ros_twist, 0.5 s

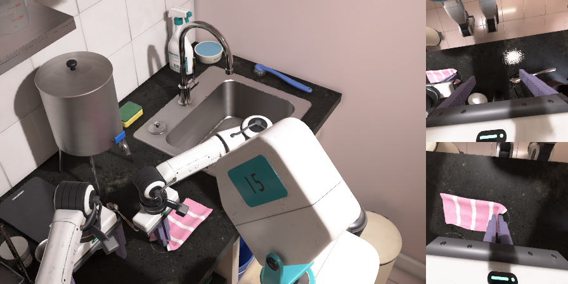R 477 -111 833, 0 -9 -100, 4 100 -9, 7. L 440 139 1027, 0 0 -100, 0 100 0, 128. Camera -92 471 1971, 41 -60 -69, -83 -55 -1

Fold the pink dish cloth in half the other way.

right_twist: {linear: {x: -0.001, y: -0.025, z: 0.074}, angular: {x: 0.44, y: -0.03, z: 0.00}}
right_gripper: {position: 0.000}
left_twist: {linear: {x: 0.000, y: 0.000, z: 0.000}, angular: {x: 0.00, y: 0.00, z: 0.00}}
left_gripper: {position: 0.128}
